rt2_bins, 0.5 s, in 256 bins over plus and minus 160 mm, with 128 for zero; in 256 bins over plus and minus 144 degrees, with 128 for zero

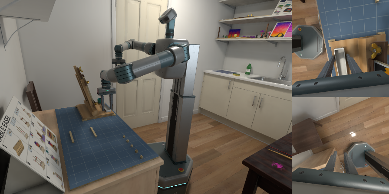R 394 -379 1015, 0 0 -100, -97 26 0, 30. L 546 42 843, -1 1 -100, 97 24 -1, 51. Base. Camera 627 1224 1324, -30 -90 -31, -95 30 5

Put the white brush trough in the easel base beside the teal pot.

0 128 128 128 128 128 128 195 104 178 164 128 128 128 154 128 128 128
